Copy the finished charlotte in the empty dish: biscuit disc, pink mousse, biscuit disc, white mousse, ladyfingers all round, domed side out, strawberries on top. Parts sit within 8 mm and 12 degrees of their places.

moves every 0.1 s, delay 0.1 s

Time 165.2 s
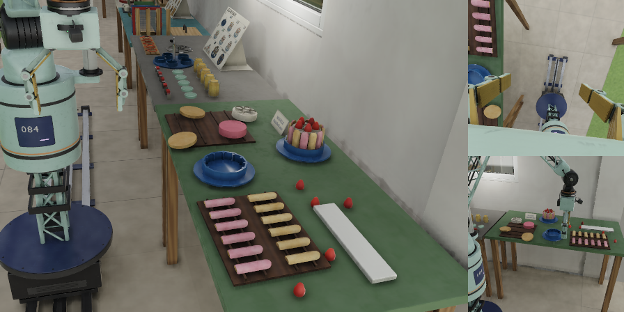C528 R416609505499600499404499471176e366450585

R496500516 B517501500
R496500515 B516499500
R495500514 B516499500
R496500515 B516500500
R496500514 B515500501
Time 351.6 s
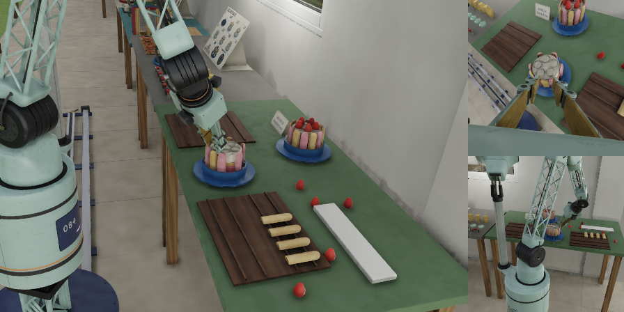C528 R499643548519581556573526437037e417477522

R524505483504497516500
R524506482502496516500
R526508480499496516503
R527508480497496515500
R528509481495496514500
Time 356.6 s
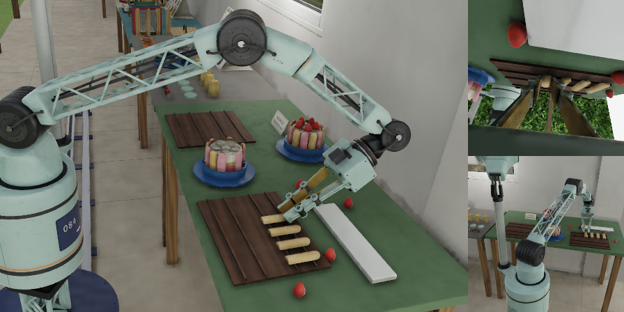C528 R552672505426562475533501405025e512563531

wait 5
R500497500
R500492500
R500485500501499500500
R500480501502498500500
R499482503506496501500
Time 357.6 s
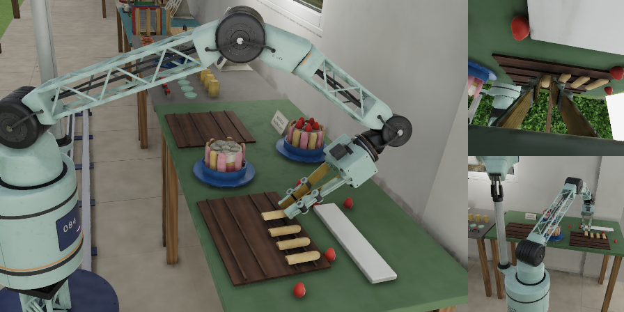C528 R552668505426562475534502406025e511561531

R498487506510494502500
R498490508512493502500
R497491509513492502500
R496492509514491502500
R496492510514491502500
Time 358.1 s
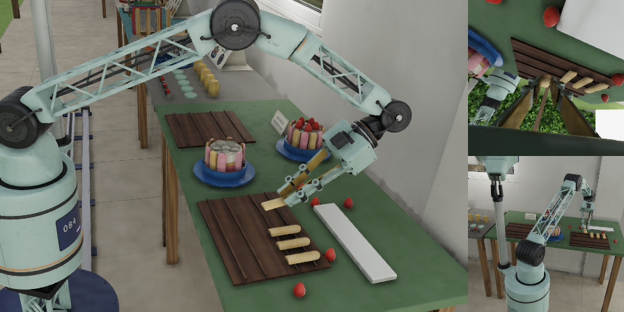C528 R551661509428565478546521414025e507554532

R496492511513491501500
R496493512513491501500
R496493512514491502500
R496492511514491502500
R496493511514491501500
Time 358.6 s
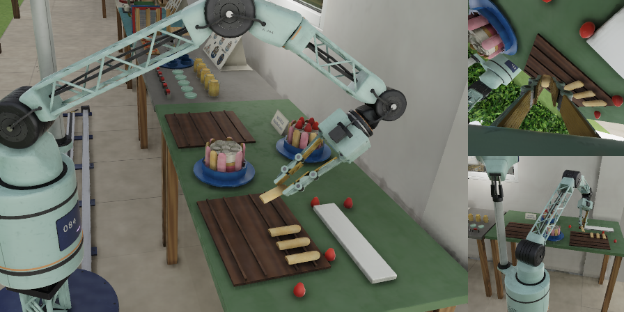C528 R549656515429568481560543432025e503547534

R497493512514491501500
R496493512513490501500
R495494512513490501500
R494494512513490501500
R494493513513490501500
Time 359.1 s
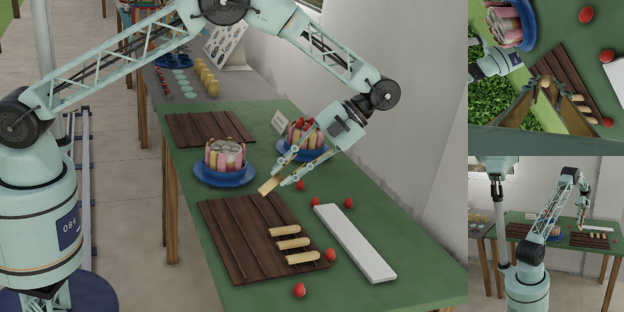C528 R546653522431571485570558458025e499540536

R493493514513490500500
R494495515513490500500
R495495515513490501500
R496495515513490501500
R495495514513490500500
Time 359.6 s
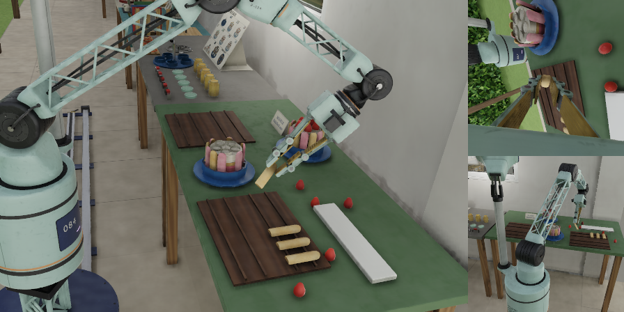C528 R542649530433574489574566489025e495534539

R495495513513490500500
R495495513513490500500
R495495514513489500500
R495495514513489500500
R495496514512490500500
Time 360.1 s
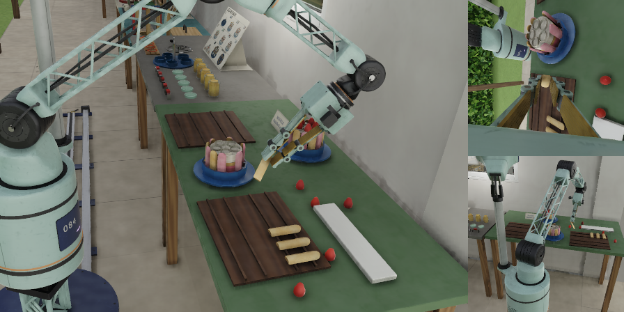C528 R539646537435576493573564521025e491529541

R495496514512490500500
R496495515513489500500
R496496514513489500500
R495498513513489500500
R495498513512489500500
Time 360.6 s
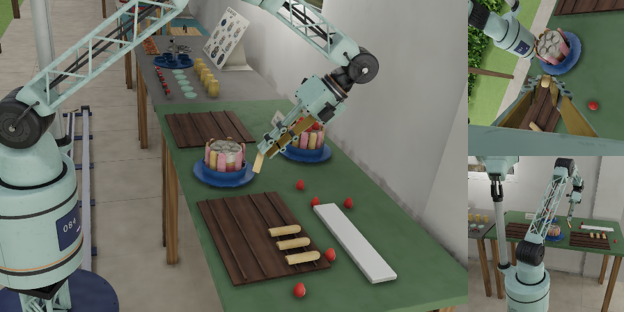C528 R537644545437577498566556551025e488525544

R496498513512490499500
R496498513513490499500
R495498512513489499500
R495499512512489499500
R496499512511490499500
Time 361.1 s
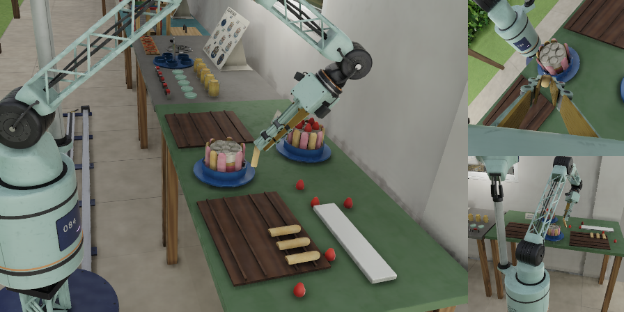C528 R534643552438578502552540576025e485521545

R497499510511490499500
R496499509511491499500
R496500509510492499500
R496501508510492499500
R497501507509492499500
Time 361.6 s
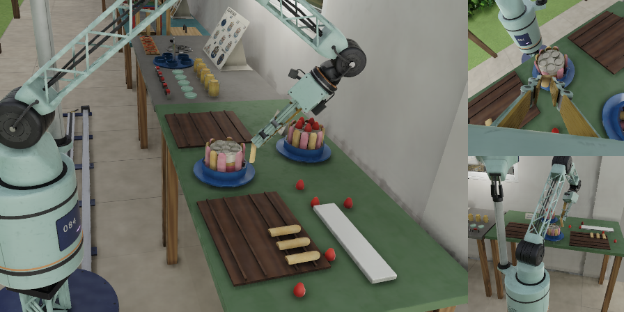C528 R532643557439579506537522590025e482519547

R498501506508493499500
R499501506508494499500
R498501505507494499500
R498501504506495499500
R498501504506495499500
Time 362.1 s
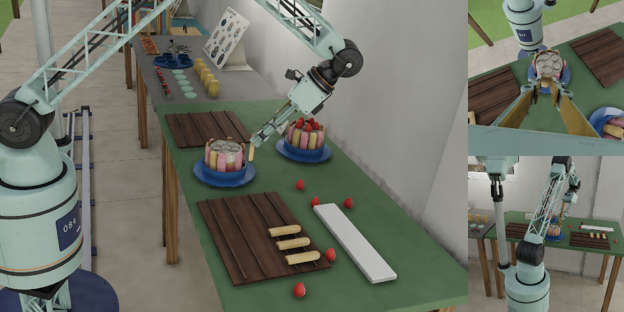C528 R531644560439579510525508597025e481518547

R498503504506496499500
R497505504505497499500
R495507503503498500500
R494508502501498500500
R494508501
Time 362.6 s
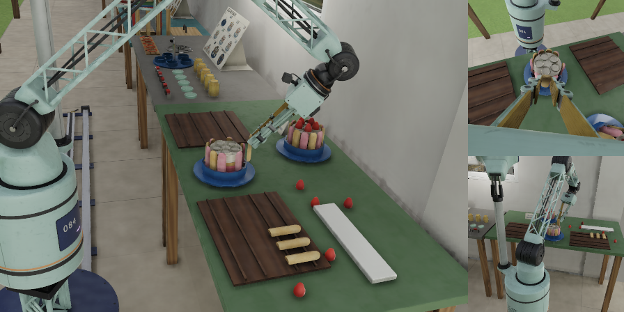C528 R529646562439578512519499598025e481518547

R495506500
R497504500
hold
hold
R500500500
hold
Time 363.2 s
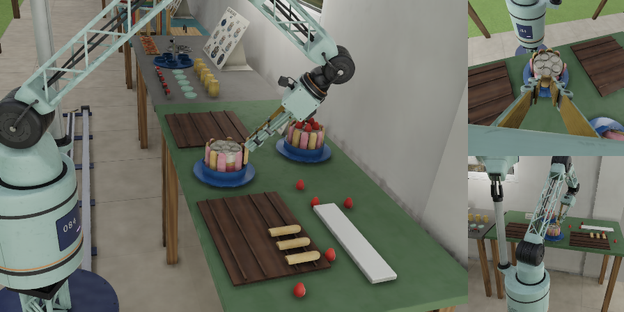C528 R527649562439579512518499598025e481517547

hold
R499501500
R498501501
R497501501
R496501501
R496501501
R498501501
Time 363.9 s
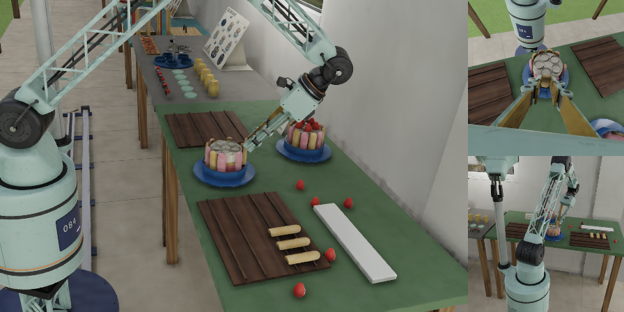C528 R525649562439579512518499598025e480517548

R499501501
hold
R500503500
R500505500
R500505501
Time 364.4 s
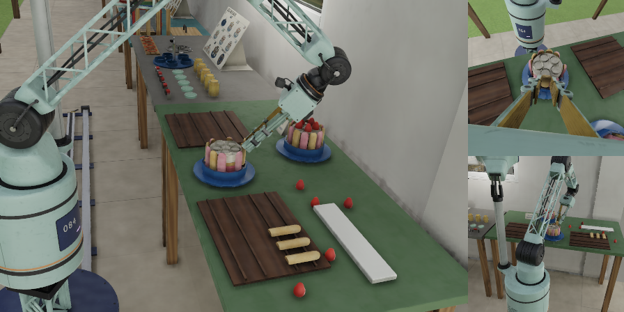C528 R525650563439579511518499598025e480517548

R500505501
R500504501
R500503501
R500501500501500499500
R500501500
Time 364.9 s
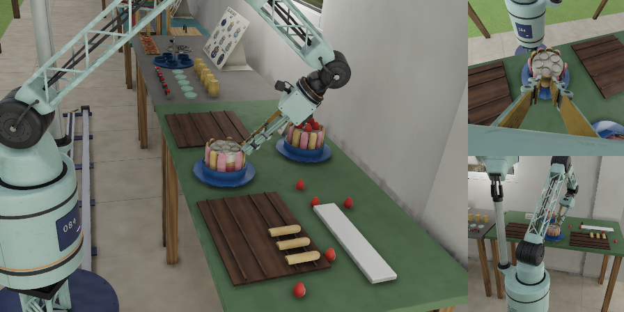C528 R525652563439578511518500598025e481518548

hold
hold
hold
R500500501500500500514
R500500501500500500508
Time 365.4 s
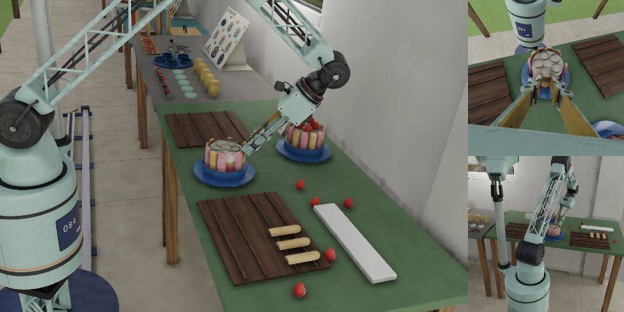C528 R525653563439579511517499598025e481518548

hold
R500500499501500500500
hold
R500500500
hold
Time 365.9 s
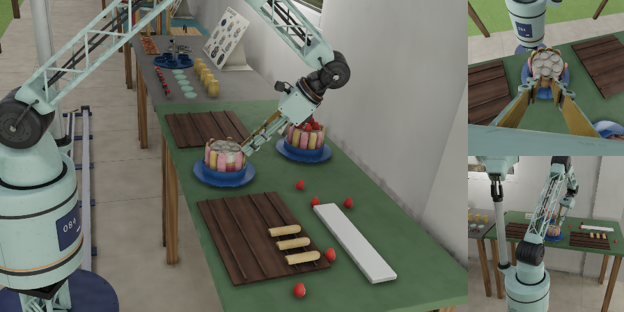C528 R525653563439579512517499598033e481518548

hold
hold
R502496499
R505491499
R508484498
R511480498498501500500
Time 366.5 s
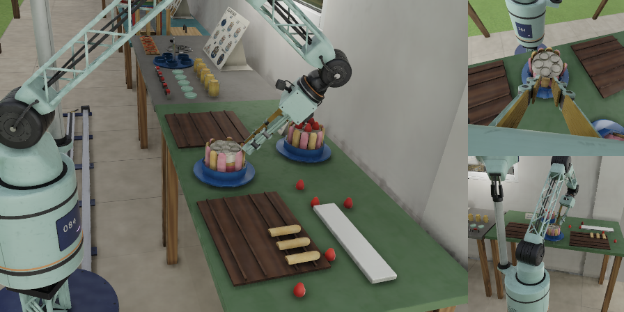C528 R526651563439579512517499598033e481517548

R509483497494505501500
R506491497490508503504
R503497495488510503500
R503501495487510503500
R502502493487510503500
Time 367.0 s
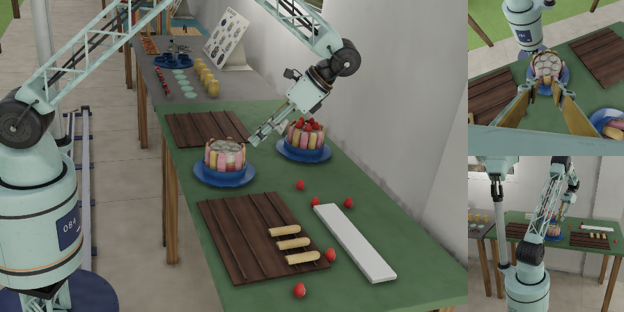C528 R530644561439579508528512595037e481518548

R503503492487511502500
R502501490487511501500
R503501490487510501500
R504503489487510502500
R505503487487510501504
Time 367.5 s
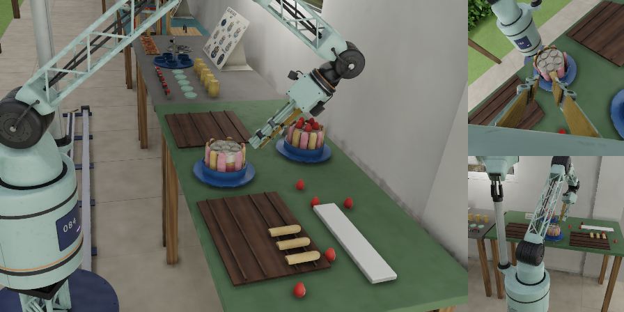C528 R531645557437578502546535581037e484521549

R506504485487511501500
R505503485488511501500
R506503484488510500500
R505502484487510500506
R505503484487511500506
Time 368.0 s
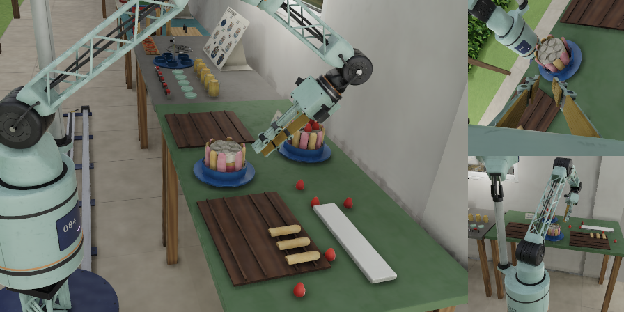C528 R534646549435576497560553559037e487525546

R506504483487511500503
R506503483487511500500
R507504483487510500500
R507504482488510500500
R508505481488511499500
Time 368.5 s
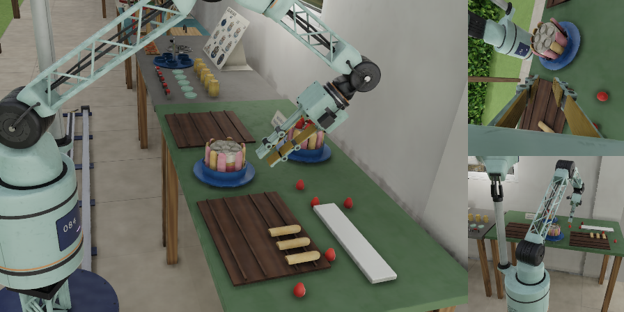C528 R538648540434575493570565530040e491529543

R507505480487511499500
R507504480487510499500
R508504479487510499505
R507505479487510499500
R507505480487510499500
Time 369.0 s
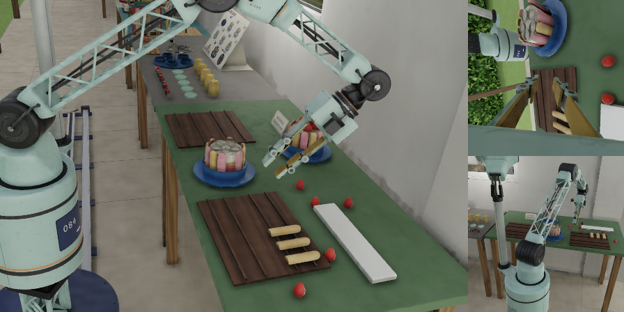C528 R542651529433574490574567499040e495534538

R507504482487511499500
R507504482487510499497
R507505481487510499500
R507506481487510499500
R507506480487510498500
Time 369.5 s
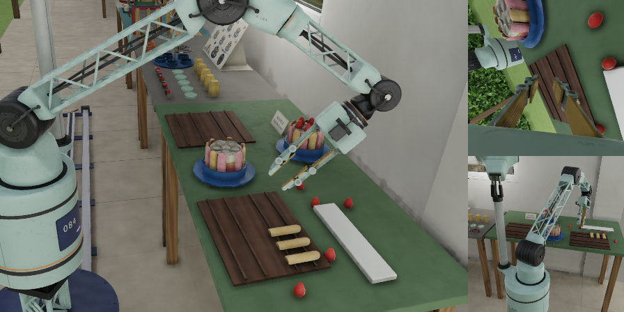C528 R546653519432572487571562467042e499540534

R506505481487510498500
R505504482487510498500
R506505482487510498500
R506506483487510499500
R507507485487509499500
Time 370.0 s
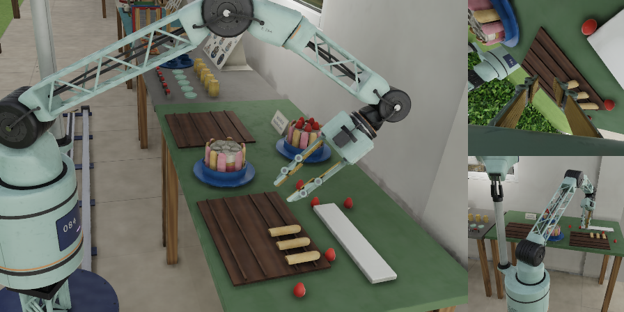C528 R550656508431571484563548439042e503546529

R506506486487509498500
R505504486488508498500
R505504487489508498500
R505504490489507499500
R505503491489506499500
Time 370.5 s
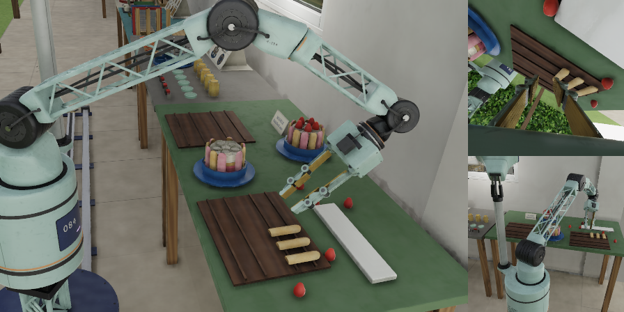C528 R553660500430568481551530419042e506553526

R504505492490506498500
R503504492491506498500
R503504492492506499500
R503504493492505499500
R502503494493504499500
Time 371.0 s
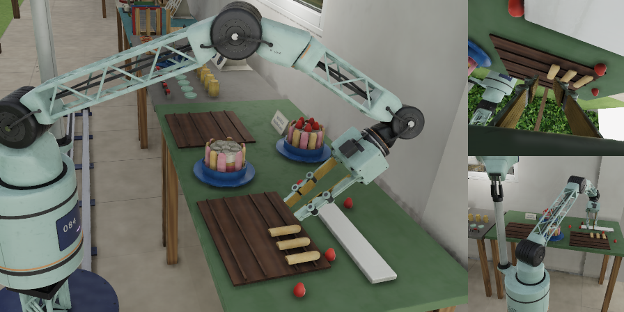C528 R556662495429566478540513409042e509558524

R501503496493504499500
R501507497494503499500
R502509498495502500500
R501511498497501500500
R500513499499501500500
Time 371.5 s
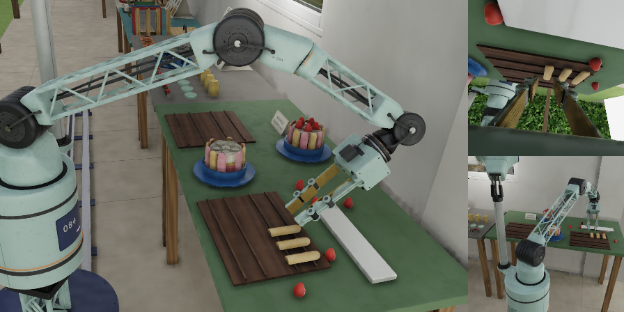C528 R557665493428565475534502406042e511562524

R499510499
R501509499
R500505499
R500503500
R500501500
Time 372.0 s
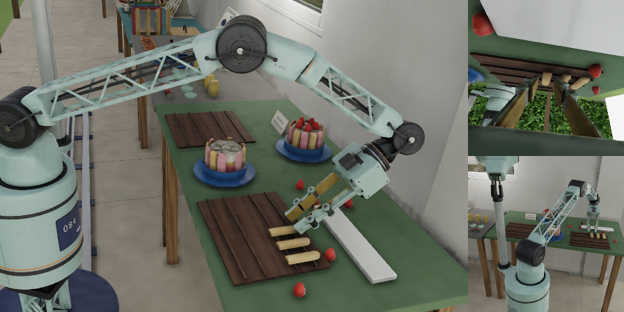C528 R557670492427564475533501405042e512565524

hold
R500500500
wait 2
R499502500
R499505499
R500505499
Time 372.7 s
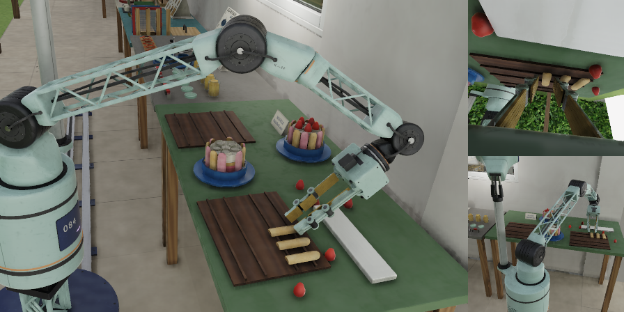C528 R557671492428564475533501406042e512565524

hold
R500501500
R500500500500500499479
R500500500
hold
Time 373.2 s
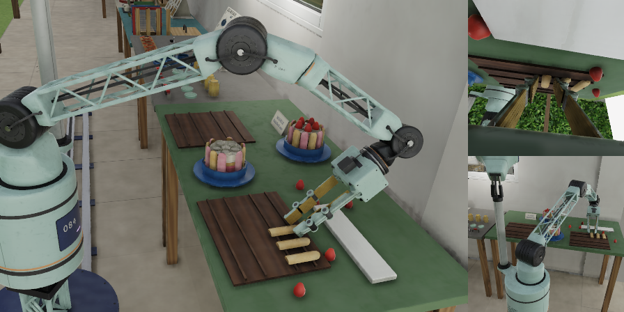C528 R557672492428565475533501406042e512565523

hold
hold
hold
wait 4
R500496499
R500492499
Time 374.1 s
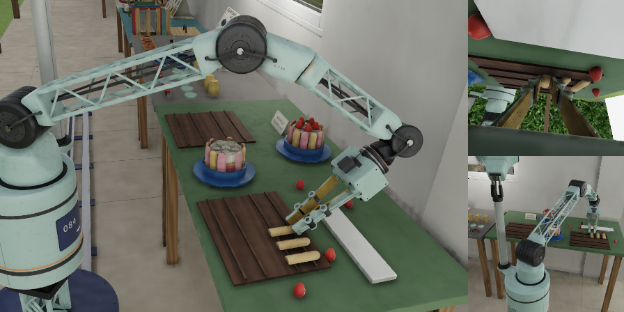C528 R557672492428565475533501406025e512565523

R500485500499501500500
R501482502498501499500
R501483507495504498500
R501487512491506497500
R500490515489508496500
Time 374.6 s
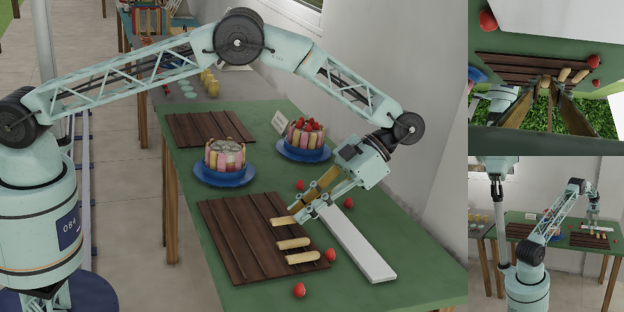C528 R557664493429566475528494404025e510560524

R499492517488509494500
R499493519488509494500
R500492522488509494500
R500492523488509493500
R499492525489509493500
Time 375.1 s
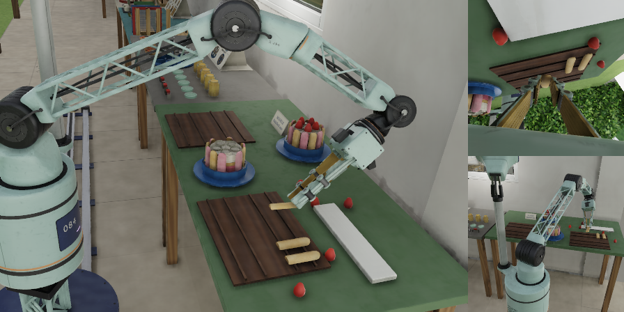C528 R557660504432567470510469406025e507554532

R498492527489509493500
R496492528488509493500
R496493528488509493500
R498492529489509492500
R498493530490510492500
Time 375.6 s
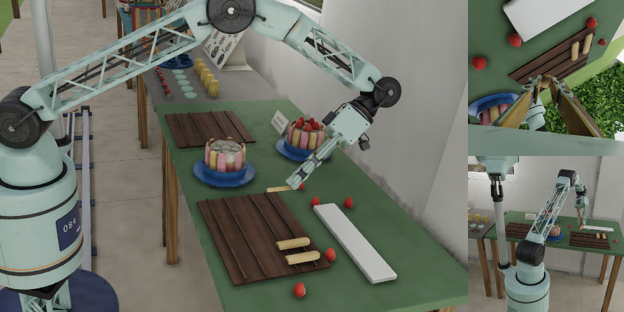C528 R556655518436568465489447416025e503546543

R497493531490510492500
R495493532489509492500
R494493532489509492500
R494494531490509492500
R494494531490510491500
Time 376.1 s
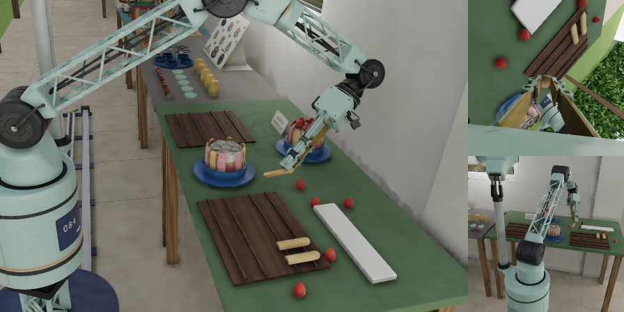C528 R554652535441570460466434433025e498540555

R494495531491510491500
R493496531491509491500
R493495530491510491500
R493493530491510490500
R492495529491510490500
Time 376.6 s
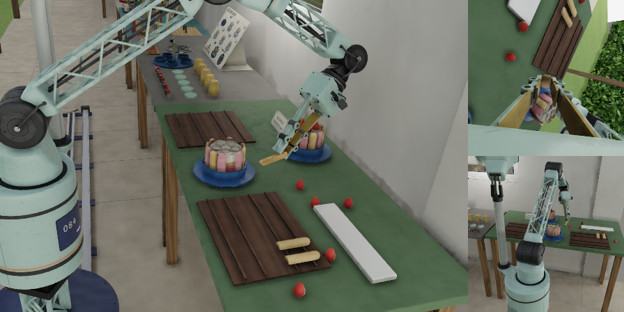C528 R550648552446572457444431455025e492534566

R491497529492510491500
R491497528492510491500
R492497527492510490500
R492497526493511490500
R490497524493511490500
